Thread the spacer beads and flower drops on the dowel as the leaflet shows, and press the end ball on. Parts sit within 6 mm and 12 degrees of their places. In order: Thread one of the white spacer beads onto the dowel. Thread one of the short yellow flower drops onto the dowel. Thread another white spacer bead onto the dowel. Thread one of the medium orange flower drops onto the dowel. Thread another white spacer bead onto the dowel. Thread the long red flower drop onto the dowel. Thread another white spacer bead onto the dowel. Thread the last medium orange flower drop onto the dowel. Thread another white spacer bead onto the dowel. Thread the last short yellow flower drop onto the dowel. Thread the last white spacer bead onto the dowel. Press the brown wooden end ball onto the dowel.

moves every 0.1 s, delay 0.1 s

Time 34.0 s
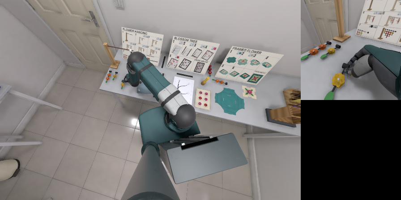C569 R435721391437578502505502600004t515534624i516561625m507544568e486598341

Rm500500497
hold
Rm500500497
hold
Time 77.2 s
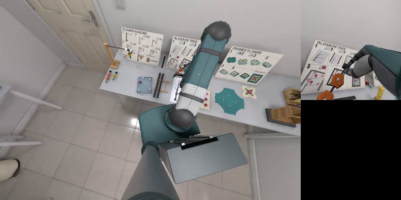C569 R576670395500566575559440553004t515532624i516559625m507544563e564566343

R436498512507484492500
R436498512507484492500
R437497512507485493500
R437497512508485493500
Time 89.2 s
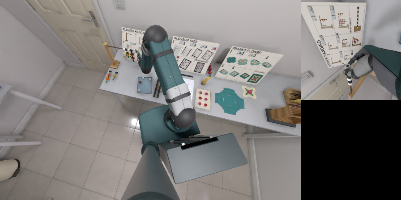C569 R473663427445471579511591541009t516529624i516562625m506544567e507571345

R492503503514497497500
R493501502508498498500
R494500501504499499500
R494500502501499500500
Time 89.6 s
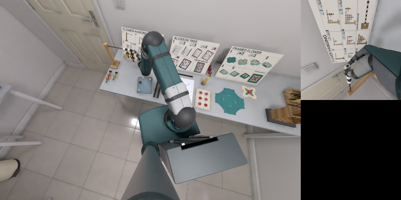C569 R470663428441461571513582555009t516529624i516562625m506544567e506578347

R492500502500499500500
R491500502500499500500
R490500502500499500500i500497500
R489500503500498500500i500498500
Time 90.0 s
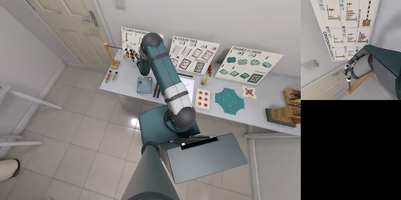C569 R466663429440460569512582557009t516529624i516562625m506544567e504579347

R488500503m500499501
R489500503t499502499i500497499
R494500502500499500500
hold
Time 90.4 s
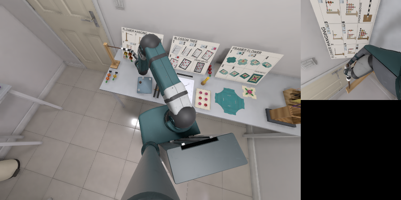C569 R462663430439460568511581557007t516530624i516561625m506544567e502580346

hold
Rt500502500i500498500
Rt500501500i500499500
Rt500499500i500501500
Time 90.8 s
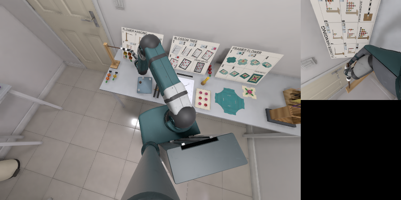C569 R461663430438460568511581557007t515530624i516561625m506543567e502580346

R502500499t500497500i500503500
R506500498500501500500t500495500i500505500
R511500497t500490500i500512500m500500503
R523500495500503499500t500492500m500500505
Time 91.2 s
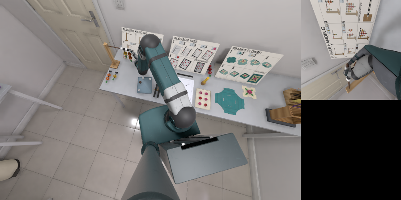C569 R463663430439461569511582557013t515526624i515565625m506543568e503580347

R535500493501504496500m500500505
R547500492502505488500i500503500
R556501492502506480500m500500502
R561502492501506477500
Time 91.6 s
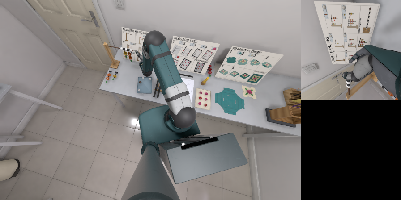C569 R479664427439467572525578557024t515519624i515574625m506543573e512574348

R563502492501506475500
R563502492500505475500
R563502492498505475500
R563503491497505475500
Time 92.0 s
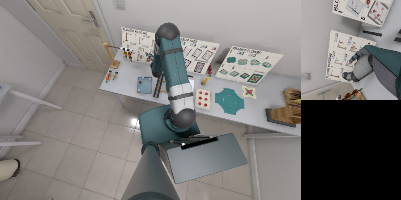C569 R502665423437487576552566555025t515519624i515574625m506543574e522569348

R563503491496504475500
R563503492495504476500
R563502493494504477500
R562502493492503478500
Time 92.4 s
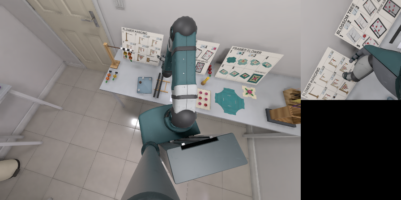C569 R532668419443518580578543546025t515519624i515574625m506543574e540562346

R562503492491502478500
R562503492490502478500
R562503493490501479500
R561503493489500481500
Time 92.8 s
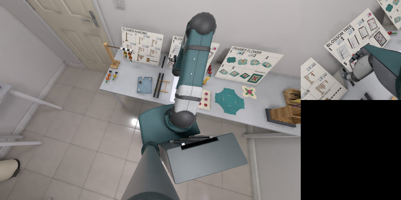C569 R558670415455545577589521540025t515519624i515574625m506543574e553557341

R562502493488500481500
R562502493487499482500
R562503493486498483500
R562503493485497484500
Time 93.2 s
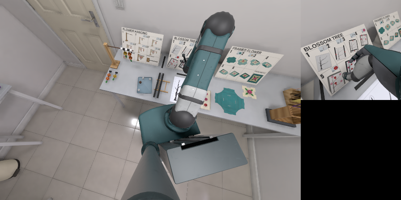C569 R584673412470569566592503539025t515519624i515574625m506543574e564555336

R563503492485496485500
R563504492485495485500
R562504492484494486500
R562503493484493488500
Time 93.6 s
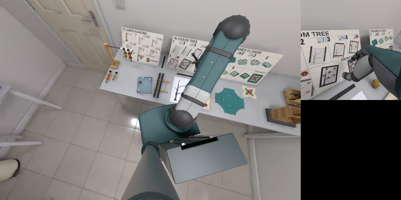C569 R607675409481585549589494545025t515519624i515574625m506543574e572556332

R562503493484492489500
R562504493484491489500
R562508494485491490500
R558517499487492492500
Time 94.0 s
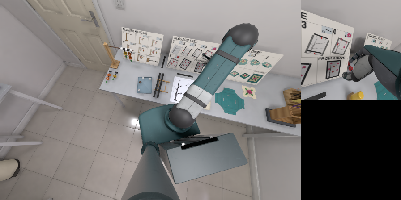C569 R637677405494597523581492559025t515519624i515574625m506543574e585564330

R552528504489492494500
R541540510493494496500
R530548514497497497500
R520546514
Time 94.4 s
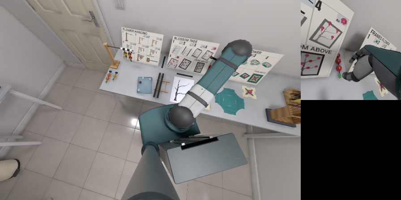C569 R655688407499600508574495567025t515519624i515574625m506543574e592579332

R513539513
R508527509501500499500
R504517506
R501508503
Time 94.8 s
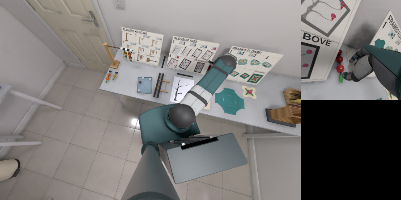C569 R662705412500600507573496568025t515519624i515574625m506543574e596600335

hold
hold
hold
hold
R500502501
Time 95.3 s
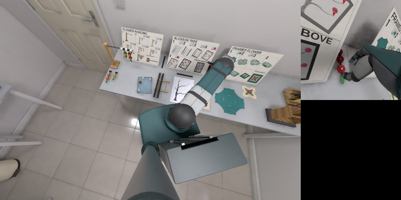C569 R663707412500600508573495568025t515519624i515574625m506543574e596603335

R501505502
R502509504
R503513505
R503517504
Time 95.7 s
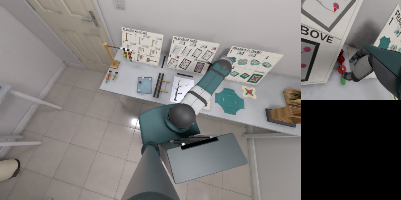C569 R664711414500600508573495568025t515519624i515574625m506543574e596608335

R503519504500500500500
R502518503
R501516502
R501512501
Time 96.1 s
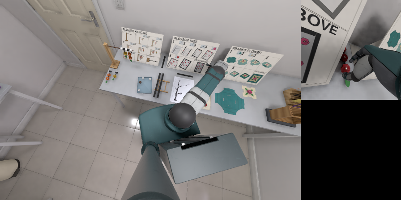C569 R664718415500600507573495568025t515519624i515574625m506543574e595620335

R500507501
R500503501
hold
hold
